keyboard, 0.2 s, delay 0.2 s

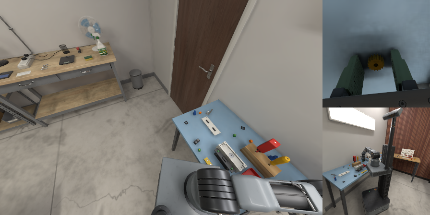R 793 781 -34, 0 100 0, 43 0 -90, 44. Base. Camera 1617, 0 77 63, 100 0 0

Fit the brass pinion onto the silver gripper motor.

> x43
